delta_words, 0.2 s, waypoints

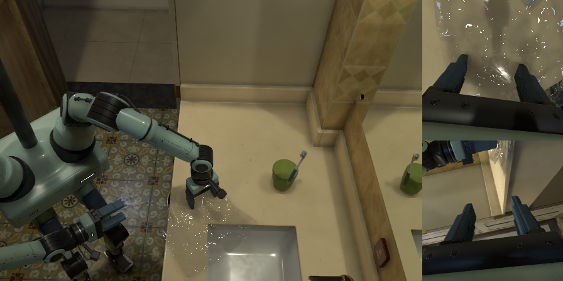R -278 1117 643, 78 10 61, -8 99 -6, 60. L -20 1164 720, 0 100 1, -85 0 -53, 78. Camera 1961, 1 77 64, 100 -1 0

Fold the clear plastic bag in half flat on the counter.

R right 1 tipaway 0 L left 3 down 3 near 4 ccw 1 open 1
